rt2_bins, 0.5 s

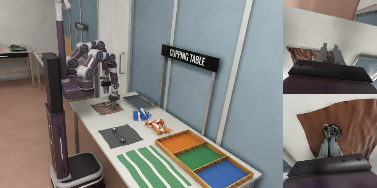R 376 -19 22, -1 9 -100, -100 -9 0, 9. L 398 205 83, 0 0 -100, 100 -1 0, 22. Base. Camera -451 -1715 885, 52 77 -36, 84 -54 6

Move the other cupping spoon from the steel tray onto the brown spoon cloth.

0 130 128 130 128 126 128 198 128 128 128 128 128 128 196 128 128 128
